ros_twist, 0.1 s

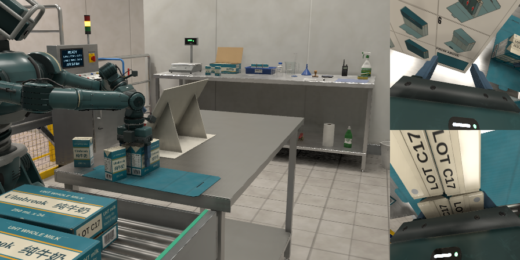R 560 -147 48, 0 0 -100, 96 -28 0, 80. L 488 169 158, 63 -11 -77, -17 -99 0, 78. Base. Camera 945 -1456 471, -13 96 -23, 99 14 0

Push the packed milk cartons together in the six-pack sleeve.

right_twist: {linear: {x: -0.010, y: 0.007, z: 0.006}, angular: {x: 0.00, y: -0.01, z: -0.07}}
right_gripper: {position: 0.076}
left_twist: {linear: {x: 0.000, y: 0.000, z: 0.000}, angular: {x: 0.00, y: 0.00, z: 0.00}}
left_gripper: {position: 0.078}
cmd_vel: {linear: {x: 0.000, y: 0.000}, angular: {z: 0.00}}
